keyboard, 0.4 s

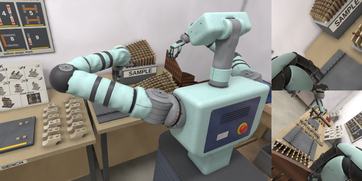R 254 374 1024, -7 100 -2, -97 -8 -21, 2, tips 11 31 104, 17 45 105, 3 47 105. L -83 437 814, 0 100 1, 40 1 -92, 12, tips 13 -27 105, 18 -51 105, 3 -52 105. Base. Camera 658, 2 52 85, 100 -4 0

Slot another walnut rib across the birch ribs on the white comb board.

R> a16 f16 s2 q6 x2
